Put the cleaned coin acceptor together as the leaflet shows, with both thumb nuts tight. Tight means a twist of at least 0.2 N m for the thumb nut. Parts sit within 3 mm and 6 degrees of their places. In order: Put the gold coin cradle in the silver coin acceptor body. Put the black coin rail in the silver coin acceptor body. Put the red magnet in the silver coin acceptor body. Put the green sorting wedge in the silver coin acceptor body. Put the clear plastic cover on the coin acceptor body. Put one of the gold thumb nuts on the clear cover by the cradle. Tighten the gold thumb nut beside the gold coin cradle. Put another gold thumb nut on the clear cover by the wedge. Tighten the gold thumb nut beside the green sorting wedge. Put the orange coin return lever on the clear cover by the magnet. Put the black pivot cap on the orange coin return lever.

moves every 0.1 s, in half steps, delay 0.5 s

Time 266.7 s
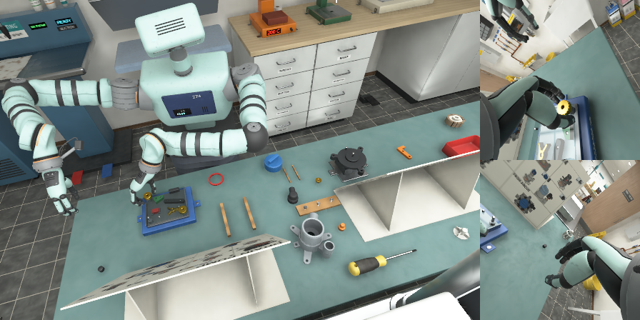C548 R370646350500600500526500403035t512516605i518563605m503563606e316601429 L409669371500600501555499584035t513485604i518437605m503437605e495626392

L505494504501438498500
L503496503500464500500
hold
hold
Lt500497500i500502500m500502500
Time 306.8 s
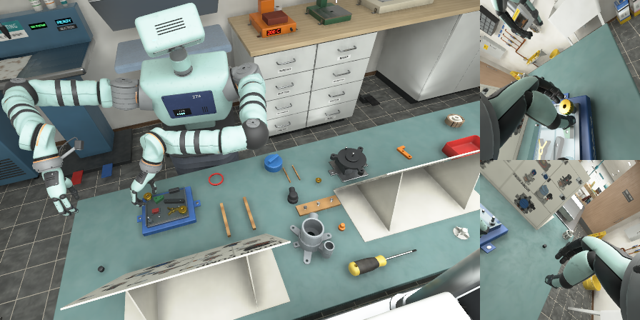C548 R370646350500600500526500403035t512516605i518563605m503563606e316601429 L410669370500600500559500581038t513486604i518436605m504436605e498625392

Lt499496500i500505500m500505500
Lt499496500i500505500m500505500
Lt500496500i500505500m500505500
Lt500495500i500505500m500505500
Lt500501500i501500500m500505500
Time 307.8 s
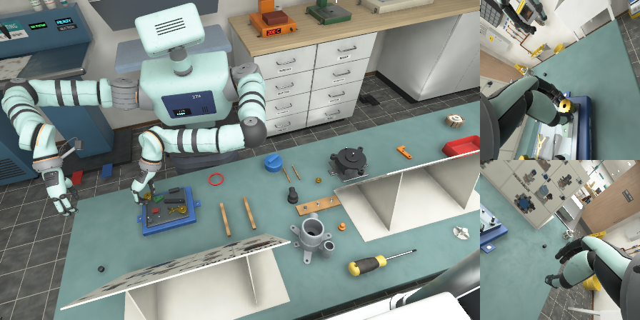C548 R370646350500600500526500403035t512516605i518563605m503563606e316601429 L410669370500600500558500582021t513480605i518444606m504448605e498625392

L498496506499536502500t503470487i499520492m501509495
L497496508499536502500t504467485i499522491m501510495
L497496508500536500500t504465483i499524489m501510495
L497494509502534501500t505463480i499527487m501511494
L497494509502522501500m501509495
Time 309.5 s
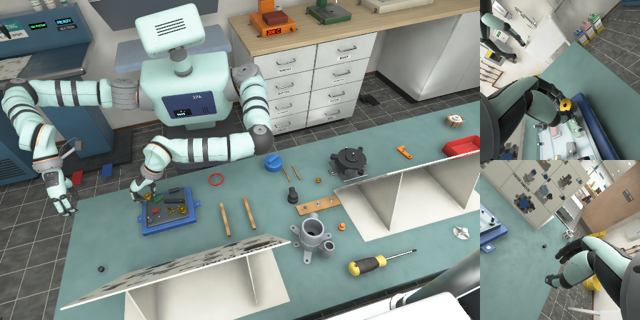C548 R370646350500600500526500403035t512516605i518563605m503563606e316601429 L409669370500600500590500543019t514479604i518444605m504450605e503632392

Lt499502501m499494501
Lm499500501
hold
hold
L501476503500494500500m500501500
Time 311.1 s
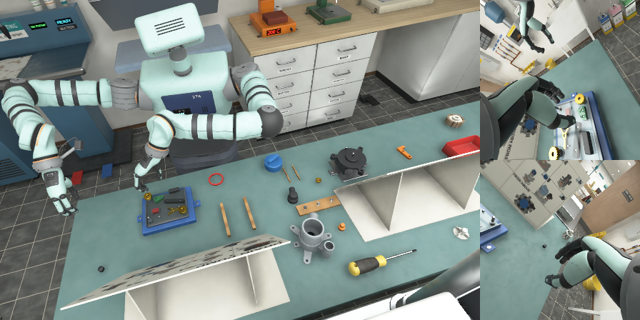C548 R370646350500600500526500403035t512516605i518563605m503563606e316601429 L423653373499600500571500571038t513486605i518435605m503435605e515616395

L601494514501464498500
L604492513503464499500t500499500
L602494513503466497500
L602496513501466496500
L599494514501464498500
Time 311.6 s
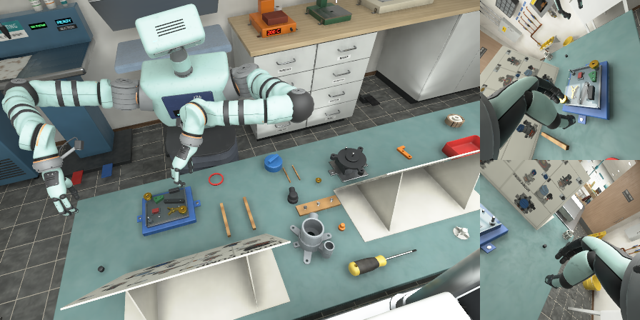C548 R370646350500600500526500403035t512516605i518563605m503563606e316602429 L450652377499600499543501590037t513485605i518436605m503436605e536610404

L598494516503464499500
L598496516501464498500i500501500
L599496514501464498500
L599498514501464498500
L602500513501466498500t499499500
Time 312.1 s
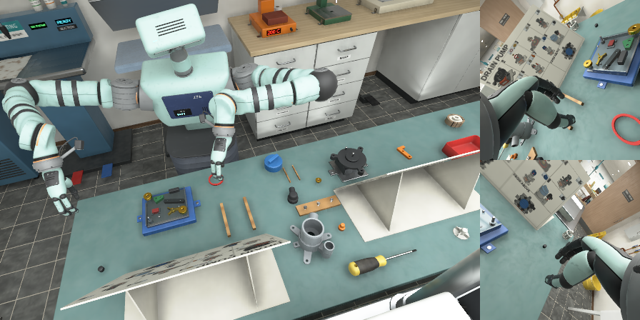C548 R370646350500600500526500403035t512516605i518563605m503563606e316602429 L477651380499600500511500599036t513485605i518436605m503436605e553605422

L602500513503466499500t499500500m500501500
L600498512503464499500
L598498516501464498500
L597498519501464498500t500499500
L596496521501464498500
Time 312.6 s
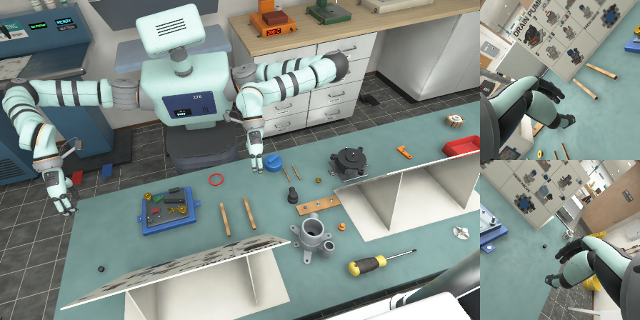C548 R370646350500600500526500403035t512516605i518563605m503563606e316602429 L505651383499600499477500597035t513484605i518437605m503436605e565604443

L596496521501466498500
L596498521501466498500
L596498521501464498500
L596498523501464498500i500501500
L598500524501466498500
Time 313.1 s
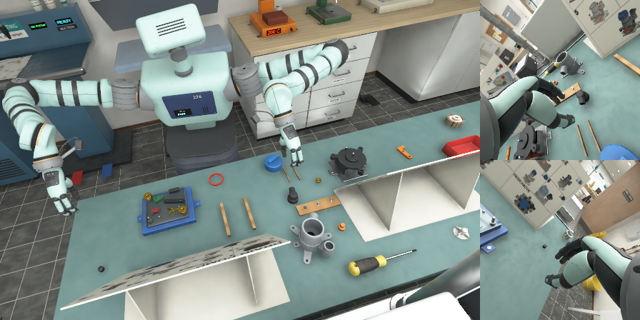C548 R370646350500600500526500403035t512516605i518563605m503563606e316602429 L531651388499600500446499584034t513484605i518437605m503437605e569604464

L597500526501466498500
L596500528501466498500t500499500
L594500527501466498500t500499500m500501500e498502518
L594498527501466498500t500500499
L594498529499466497500t500501500
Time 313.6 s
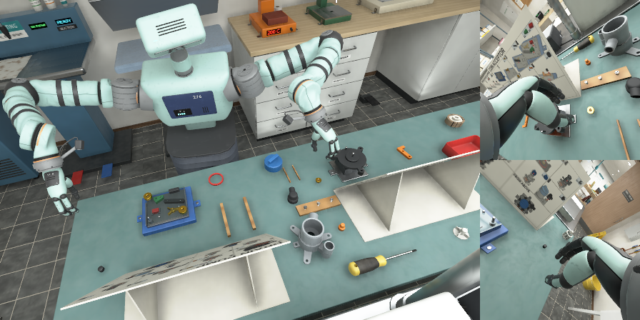C548 R371646350500600500526500403035t512516605i518563605m503563606e316602429 L558651394499600500422499562034t513484605i518438605m503437605e568604478

L594500529499466497500t500501500
L594500529501464498500t500500501
L593502526501464498500t500499500
L589506525501466498500e509508480
L586508522501466498500
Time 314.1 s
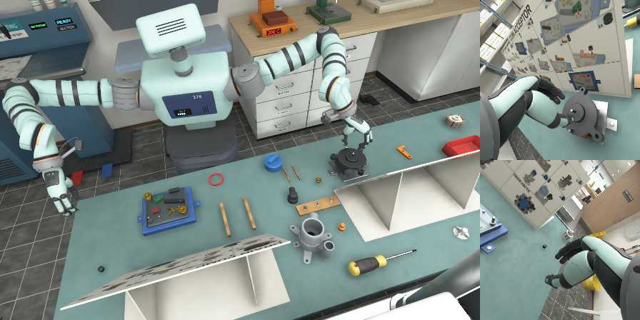C548 R371646350500600500526500403035t512516605i518563605m503563606e316602429 L584651401499600500406499534033t513483604i518438605m503438605e567603484

L584510519501464498500
L584514519501464498500
L581514518499466497500
L579516517499466497500
L576528518501466498500
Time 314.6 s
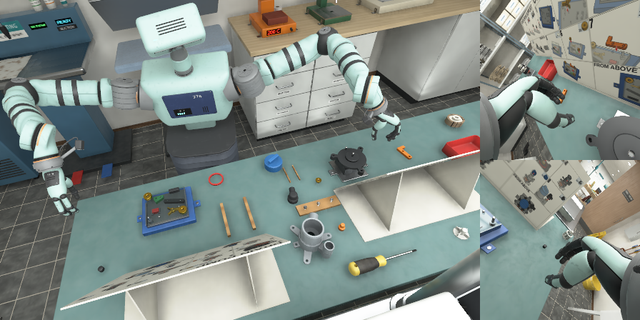C548 R371645350500600500526500403035t512516605i518563605m503563606e316601429 L612653408499600500400499497032t513483604i518438605m503438605e568604482

L567540515501470498500
L541552510501482496500
L515556505
L503546503
L499530502
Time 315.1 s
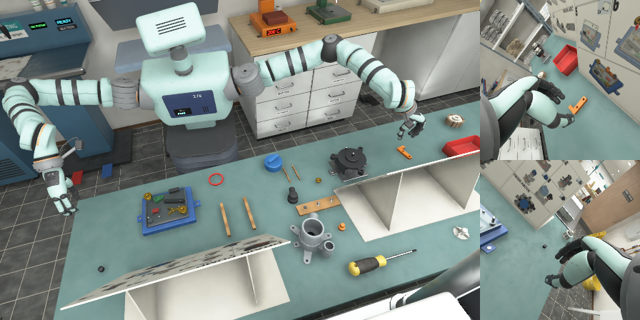C548 R371645350500600500526500403035t512516605i518563605m503563606e316601429 L632659413498600500405498468032t513483604i518438605m503438605e570607469

L497514501
hold
hold
hold
L499496502
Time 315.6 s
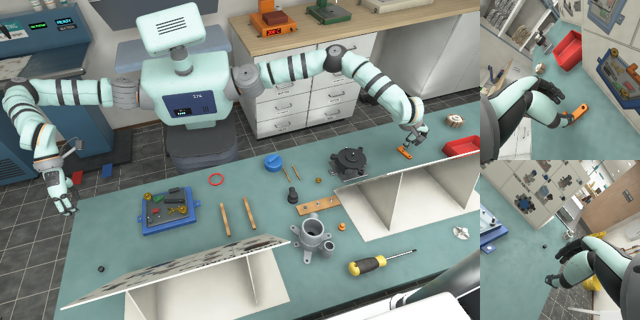C548 R371645350500600500526500403035t512516605i518563605m503563606e316601429 L638672414500600500408500460032t513483604i518438605m503438605e571610463

Li500501500m500501500
L499500502t500496500i500502500
L497506501t500498500m500502500
L497510501t500497500m500501500
L497510501t500493498i500505499m500503499
L497512501t500499500i500501500m500500501
L497516501t500496499i500503500m500501500
L497514501t500502501i500500501
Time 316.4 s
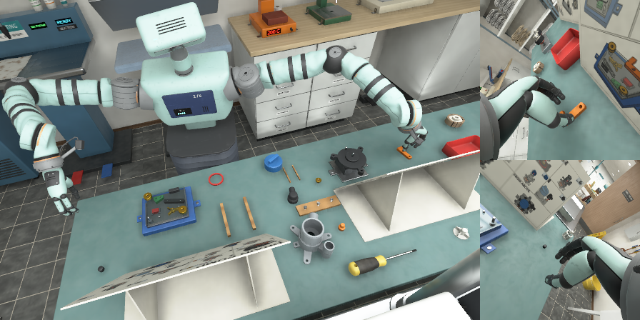C548 R371645350500600500526500403035t512516605i518563605m503563606e316601429 L638674414500600500408500460029t513481604i518439605m503439605e571611462

L497510503t500498500i500502500m500502500
L497506503t500502501i499500500
L497502501i500499500
Li500499500
L499498502
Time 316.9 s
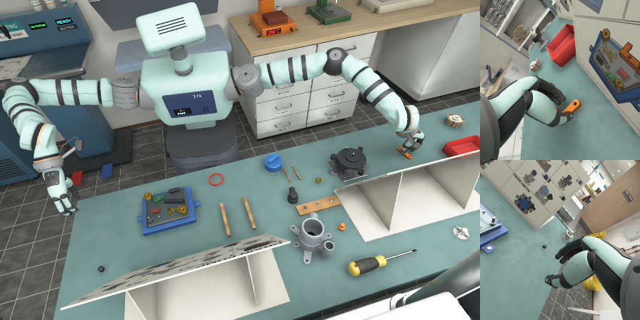C548 R371646350500600500526500403035t512516605i518563605m503563606e316601429 L637679414500600500408500460022t513477604i518443605m504441605e572612461

hold
hold
hold
hold
L496496501
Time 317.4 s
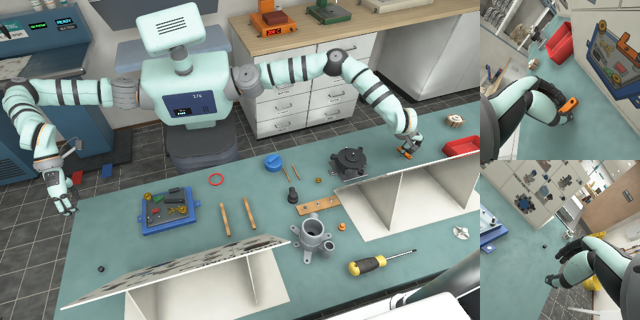C548 R371645350500600500526500403035t512516605i518563605m503563606e316601429 L637680414500600500408500460024t513479605i518442605m504442605e572613461

L493494502
hold
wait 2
L499498502t500498500
Lt500494499i500503500m500502500
L497498501t500497500i500502500
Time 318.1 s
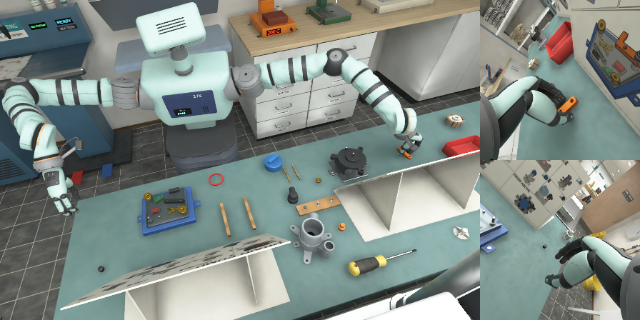C548 R371645350500600500526500403035t512516605i518563605m503563606e316601429 L637680414500600500408500460024t513479605i518442605m504442605e572612461

Lt500495500i500505500m500505500
Li500505500m500505500
Lt500496500i500505500m500505500
Lt500495500i500505500m500505500
Lt500499500i500501500m500501500
Lt500492497i500504498m500502498
Lt501486495i500508497m500504498
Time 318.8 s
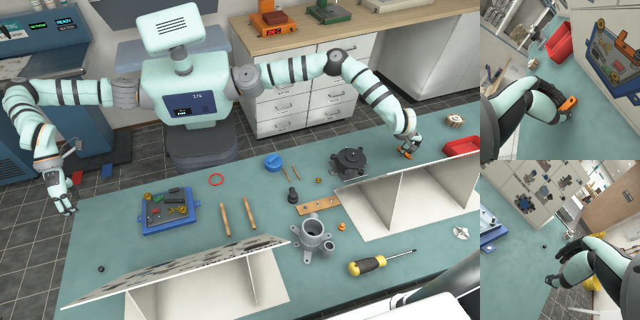C548 R371646350500600500526500403035t512516605i518563605m503563606e316601429 L637680414500600500408500460013t513473605i518447605m504447605e572612461

Lt501483493i499510496m500505497
hold
Lt501485495m500506498
Li500511496
Lt502485495
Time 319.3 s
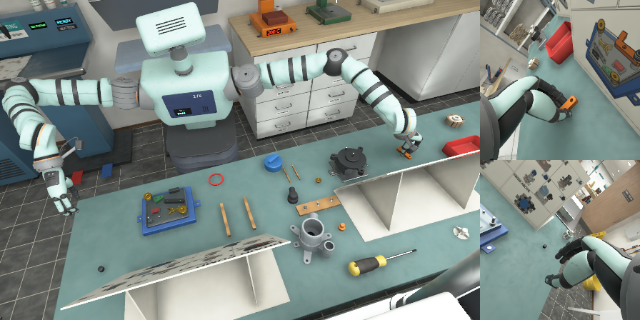C548 R371646350500600500526500403035t512516605i518563605m503563606e316601429 L637680414500600500408500460010t513472605i518449605m503449605e572612461

hold
hold
L499494502
L499492502
L499486502
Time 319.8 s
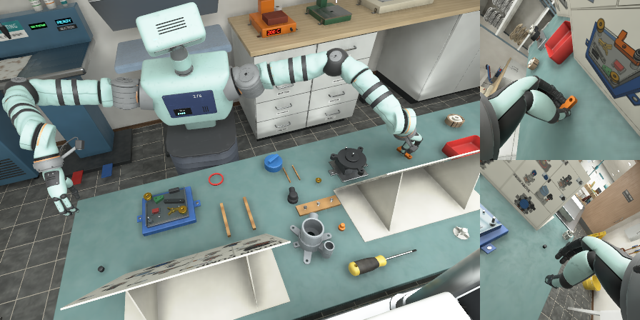C548 R371645350500600500526500403035t512516605i518563605m503563606e316601429 L637680414500600500408500460009t513471604i518449605m503449605e572612461

L499480504
L497466503500504500500
L497450501500506500500
L498434499498508499500
L492424499500512500500
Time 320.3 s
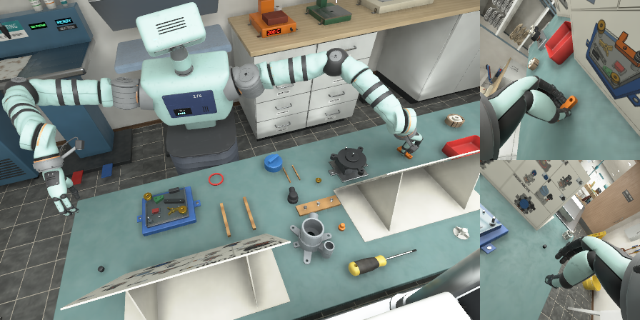C548 R371646350500600500526500403035t512516605i518563605m503563606e316601429 L637680414500600500408500460009t513471604i518449605m503449605e572612461

L466428494500518500500
L440438489500524500500
L422452487500526500500
L410466483499524502500e495494538
L405476481499524502500
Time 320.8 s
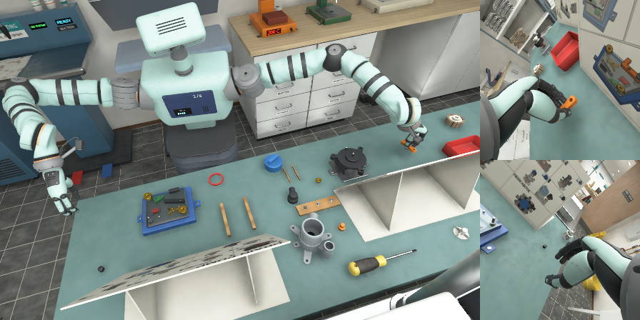C548 R371645350500600500526500403035t512516605i518563605m503563606e316601429 L637667413500600500406500465009t513471604i518449605m503449605e571608467

L405478479501526503500
L407480482501526503500
L405484481499526502500
L402490476499526502500
L400494471501526503500
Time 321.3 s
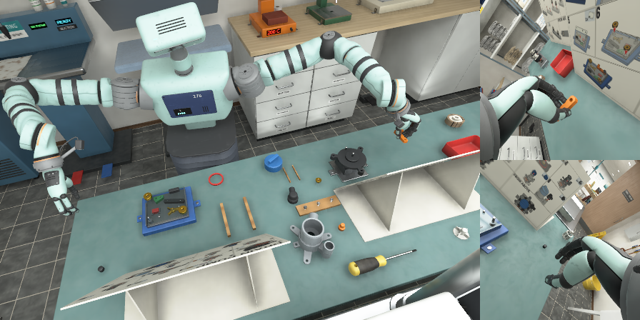C548 R371645350500600500526500403035t512516605i518563605m503563606e316601429 L618654409501600500401501487009t513471604i518449605m503449605e569604479

L400496471501528503500
L397498472501528503500
L399498473501526503500
L401500474501526503500
L401500474499526502500
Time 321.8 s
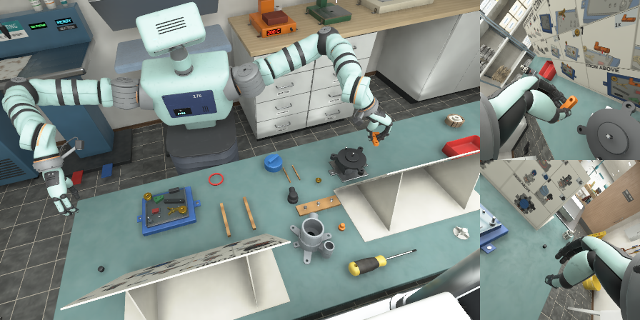C548 R371645350500600500526500403035t512516605i518563605m503563606e316601429 L592650403501600500401501512009t513471604i518449605m503449605e568603481

L401500474499526504500
L402498476501526503500
L402498478501526503500
L402498476499526502500
L403496474499526502500e491504423
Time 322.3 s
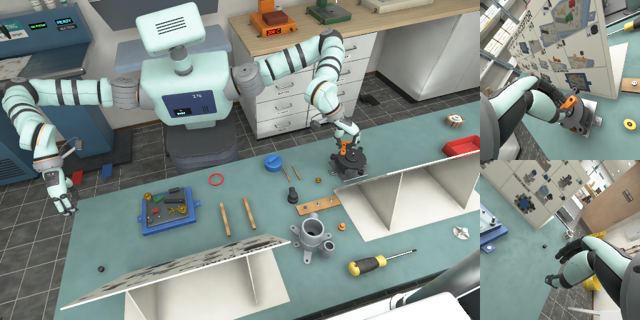C548 R371646350500600500526500403035t512516605i518563605m503563606e316601429 L565650395501600500407501537009t513471604i518449605m503449605e569603473

L401496474499524502500
L399498475499524502500
L401500474499522502500
L406498473500522500500
L407498476500522500500
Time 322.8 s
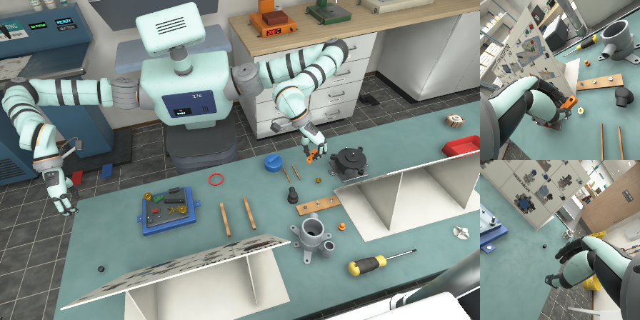C548 R371646350500600500526500403035t512516605i518563605m503563606e316601429 L538650388500600500419500558009t513471604i518449605m503449605e569605456

L407500476499522502500
L409502474499520502500
L409502474499520502500
L409500476499520502500
L409498476499518502500
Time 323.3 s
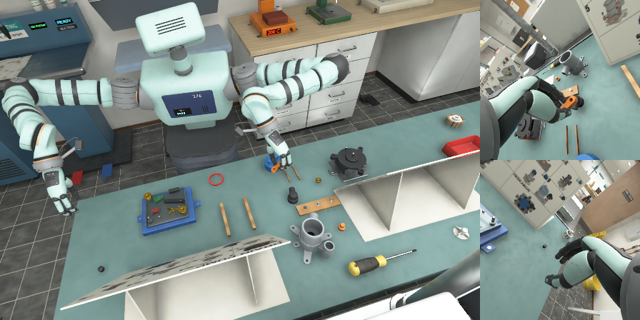C548 R370646350500600500526500403035t512516605i518563605m503563606e316601429 L511650379501600500434500575009t513471604i518449605m503449605e560605431

L407500474499518502500
L406502473499516502500
L406500471499514502500
L406498471497514501500e422520456
L408498472497512501500
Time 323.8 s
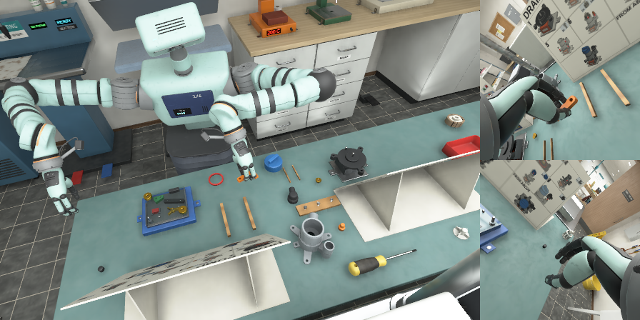C548 R370646350500600500526500403035t512516605i518563605m503563606e316601429 L486651372501600501449500586009t513471604i518450605m503449605e543605412

L410500473499510502500
L409500474499510504500
L409500474497510503500e419528478
L411498475497510501500t501485494i499510497m501506497
L411498475499510502500
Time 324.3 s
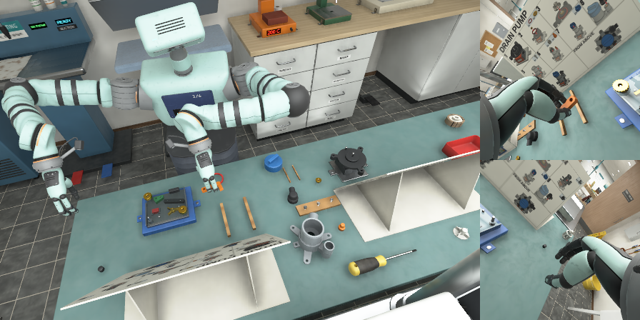C548 R370646350500600500526500403035t512516605i518563605m503563606e316601429 L457652362501600501463500593009t513471604i518450605m503449605e521607399

L411502475499510504500
L419512478497508503500
L450532485497506501500
L484550492
L501548496
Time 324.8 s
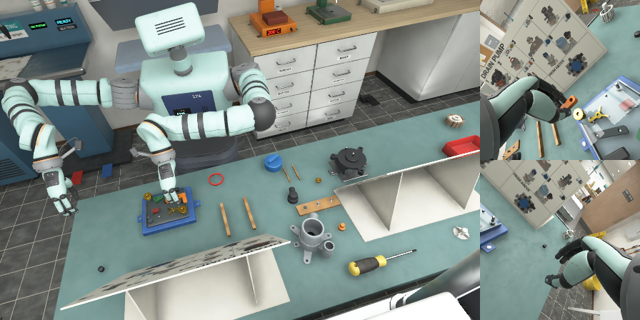C548 R370646350500600500526500403035t512516605i518563605m503563606e316601429 L431653355501600502471499596009t513471604i518450605m504450605e497611393

L502532501
L501514503
hold
hold
hold
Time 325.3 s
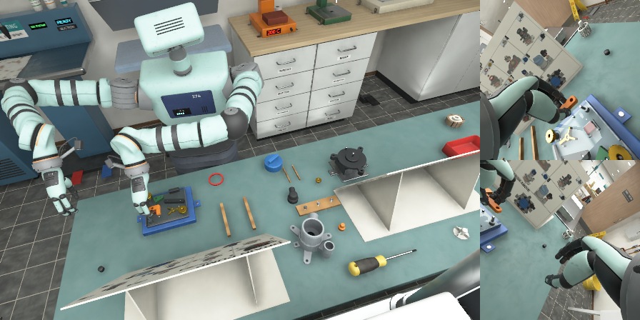C548 R370646350500600500526500403035t512516605i518563605m503563606e316601429 L418661351501600501476499597009t513471604i518450605m504450605e486620393

hold
hold
L503498503
L505498504e503512499
L506496502
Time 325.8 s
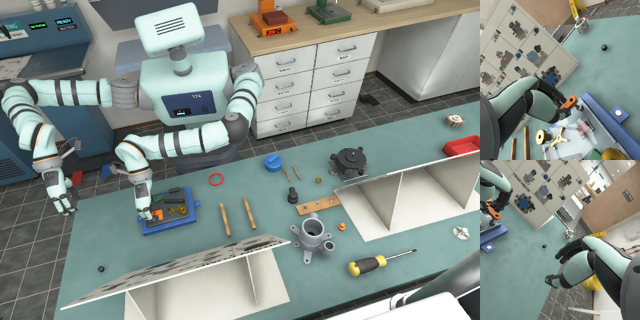C548 R370646350500600500526500403035t512516605i518563605m503563606e316601429 L418665351500600501476500597009t513471604i518450605m504450605e486621393

hold
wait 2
L504498506497500503500
L506498508494502504500
L506498508493502502500
L506500508493502502500
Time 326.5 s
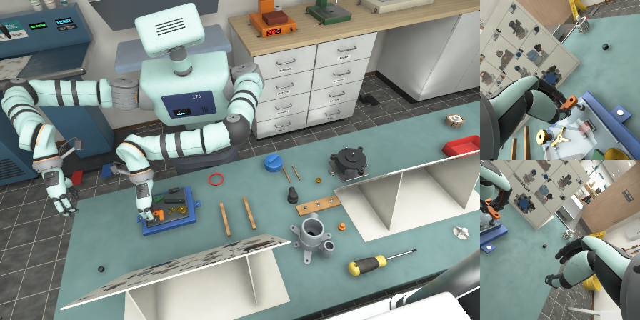C548 R370646350500600500526500403035t512516605i518563605m503563606e316601429 L419665351500600501476500597009t513471604i518450605m504450605e486622393

hold
hold
L501500503
hold
L503500503
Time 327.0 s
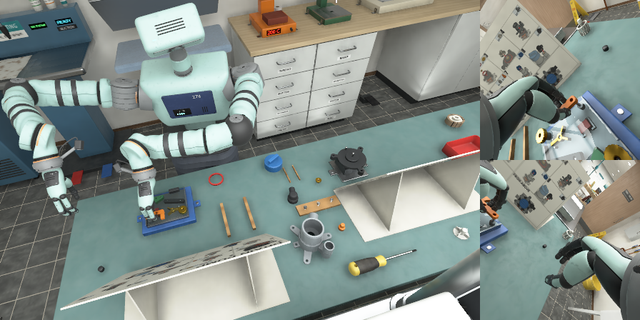C548 R370646350500600500526500403035t512516605i518563605m503563606e316601429 L420665352498600495477504597009t513471604i518450605m504450605e489623392

hold
hold
hold
L501496503501500498500
L502496501501500496500
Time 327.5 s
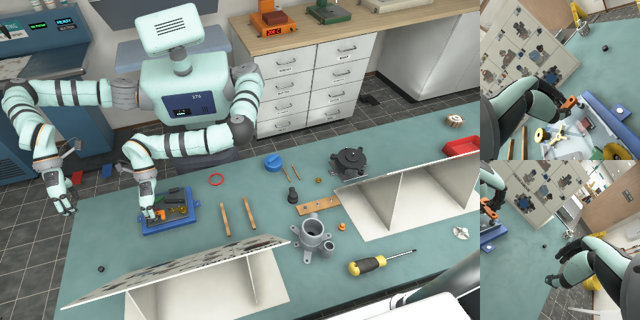C548 R370646350500600500526500403035t512516605i518563605m503563606e316601429 L420666352498600495477504597008t513471604i518450605m504450605e489623392

L502496501502500494500
L502498501
L502498501499500497500
L502498501
L503500503
L503502503
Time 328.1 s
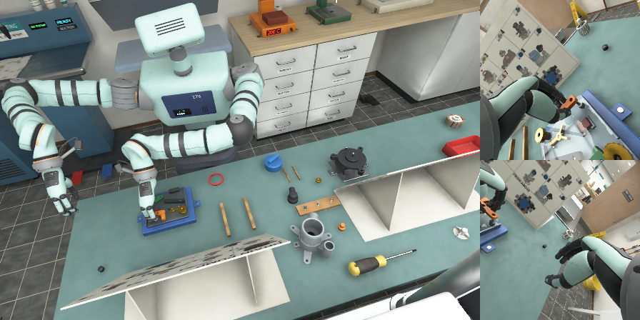C548 R370646350500600500526500403035t512516605i518563605m503563606e316601429 L420666352500600496477504597009t513471604i518450605m504450605e488622393

hold
hold
hold
L501498503503498499500
L501498503503498497500
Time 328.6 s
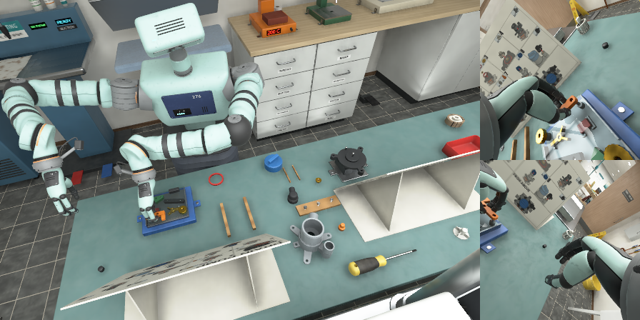C548 R370646350500600500526500403035t512516605i518563605m503563606e316601429 L420667351502600496477504597009t513471604i518450605m504450605e488623393

L501500504
hold
L503500503
L503500503
L503502503
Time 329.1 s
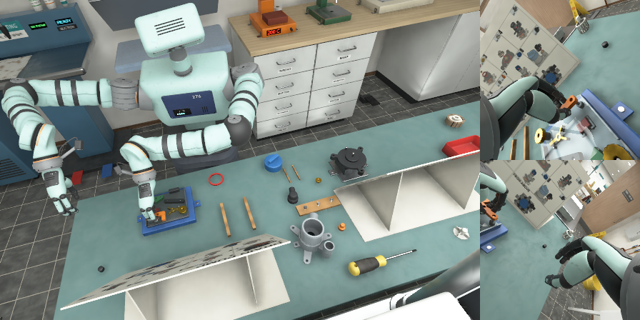C548 R370646350500600500526500403035t512516605i518563605m503563606e316601429 L420667351503600497476503597009t513471604i518450605m504450605e487623393

hold
L501500503
L501500503
L501500503
L501500503
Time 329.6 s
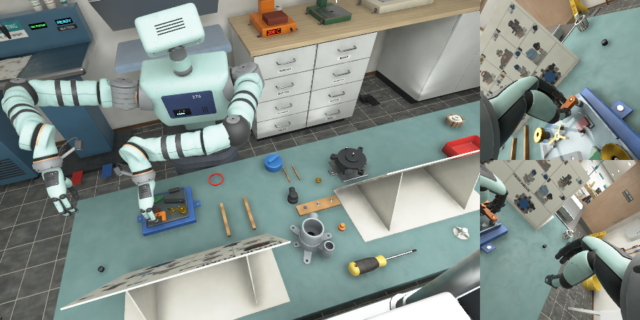C548 R370646350500600500526500403035t512516605i518563605m503563606e316601429 L420668352503600498476503597009t513471604i518450605m504450605e486623393

L501500504
hold
L501498503t502485495i499511496m500505498
hold
hold
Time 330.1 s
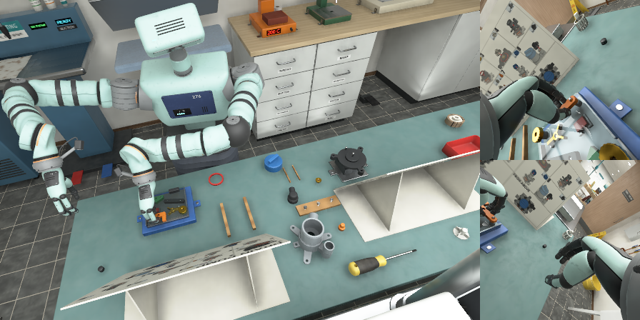C548 R370646350500600500526500403035t512516605i518563605m503563606e316601429 L420669352503600498476503597009t513471604i518450605m504450605e486624393

Lt501489497i500508497m500504499
L503496503t500496499i500503499m500501499
Lt500501500i500499500m500499500
Lt500501500i500499500m500499500
L503496503t500502500i500498500m500498500
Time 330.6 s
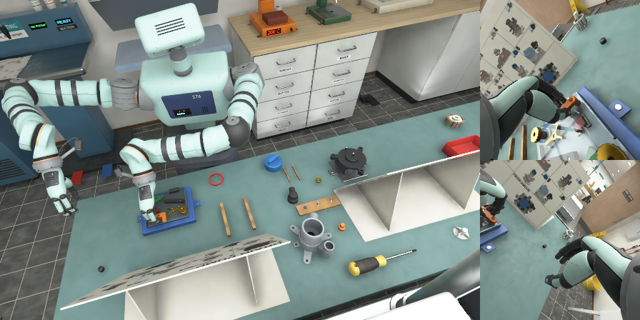C548 R370646350500600500526500403035t512516605i518563605m503563606e316601429 L419669352503600497476503597009t513471604i517450605m504449605e486624393

Lt500502500i500498500m500498500
Lt500506500i500494500m500495500
Lt500506500m500495500
hold
Lm500498500
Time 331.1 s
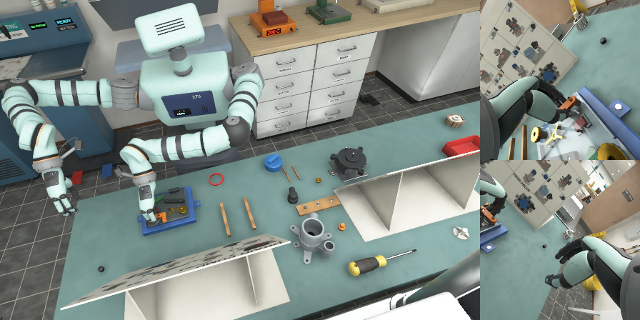C548 R370646350500600500526500403035t512516605i518563605m503563606e316601429 L420669352503600498476503597013t513473604i517447606m504447605e486624393

hold
hold
hold
hold
R506502494 L501492503t500501500m500499500
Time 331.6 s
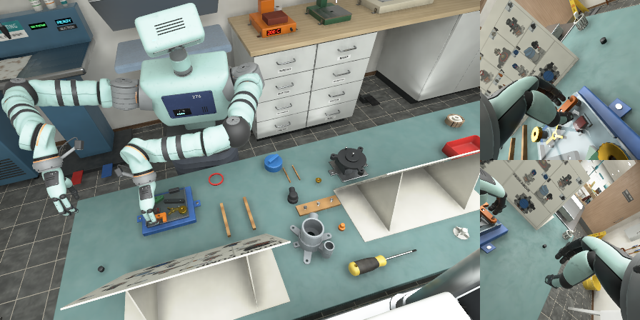C548 R370646350500600500526500403035t512516605i518563605m503563606e316601429 L420669352503600498476503597025t513479604i517441606m504442605e486624393

R510506484500502500500 L503484503
R513510475 L504474501
R513512470i500499500m500499500 L502464501501500503500t500501500i500499500
R516516467498502499500 L503450503503500503500
R518516466498504499500t500502500 L509440505503498503500
R518514466t500501500 L528444510503498503500
R518514466499502502500t500501500m500499500 L549458517503500503500
R519516464499504502500 L566474523
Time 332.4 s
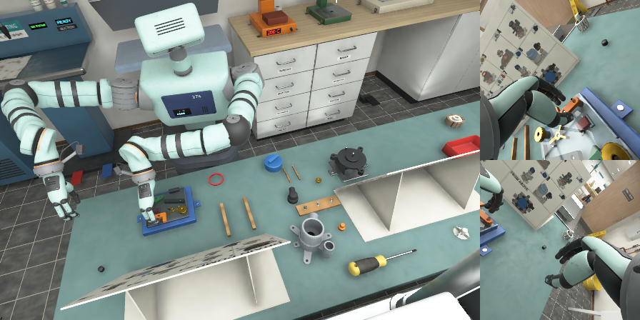C548 R372648345500600501525501403035t512516605i518563605m503563606e318601424 L420666352503600498476503597026t512480604i517441606m504441605e487621393

R519518464t500502500 L574486526t500501500m500499500
R517518464498502499500t500501500i500499500 L574490526
R516516465498502499500i499500500m500499500 L573490528e571500508
R516518465498504499500i500499500 L573492528501502498500
R516518465 L575494528i500499500
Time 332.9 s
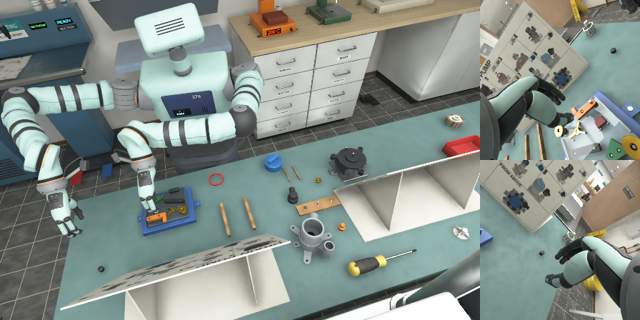C548 R376653335500600501522501403033t512516605i518562605m503562606e324603413 L427653354500600500476500597027t512481604i517441606m504441605e497613393

R514524471497502501500 L573492528
R515530476497502501500i500499500 L572492525
R510534482498502499500 L570492525
R508538490500502500500 L570492525
R506534494 L560492521e558512527
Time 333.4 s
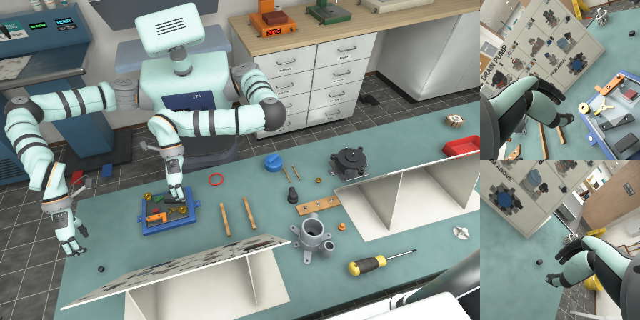C548 R381659324501600501520500402031t513517605i518562605m503561605e331605404 L447651361500600499477501597029t512481604i517441606m504440605e518611396

R504528495498502499500 L549494517
R502518494498502499500 L536496513
R503512497 L526498511
R502504501
L503496503500502500500
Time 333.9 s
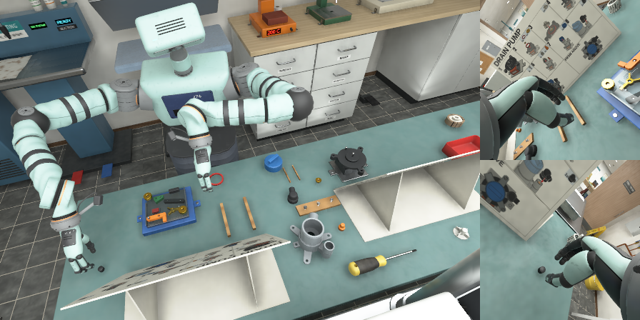C548 R384669318500600501518501402031t513518605i518560605m503561605e335610399 L466649368500600499477501597029t512481604i517440606m504440605e536610404

L501496503
hold
hold
hold
L499498502
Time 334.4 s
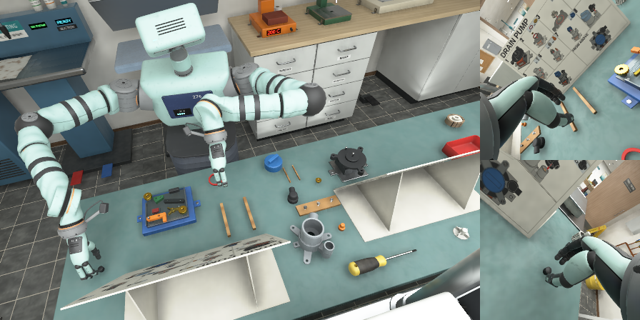C548 R384674317500600500517500401031t513518605i518560605m503561605e336612398 L473649370500600500477500597029t512481604i517440606m504440605e541611408

R499496502
hold
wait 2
R501500503t500501500
R501506504m500499500
R501510503i500499500
